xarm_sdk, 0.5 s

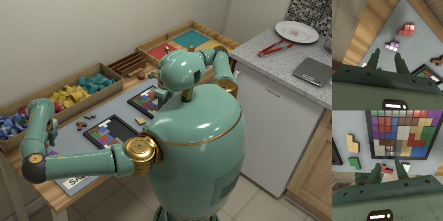R 385 -204 75, 0 1 -100, 27 -96 -1, 40. L 509 339 86, 0 0 -100, 40 -92 0, 42. Base. Camera -439 812 1215, 46 -59 -67, -73 -67 9
right.set_servo_cartesian([384.9, -204.5, 74.6, -179.5, 0.0, 15.6])
right.set_gripper_position(307)
left.set_servo_cartesian([509.2, 338.9, 86.3, -179.8, 0.1, 23.7])
left.set_gripper_position(324)
base.move(0.0, 0.0, 0.0)

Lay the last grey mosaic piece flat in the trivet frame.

right.set_servo_cartesian([354.1, -262.4, 62.8, -179.8, 0.1, -2.2])
left.set_servo_cartesian([509.1, 338.7, 86.4, -179.8, 0.1, 23.7])
base.move(0.2, 0.1, 0.0)
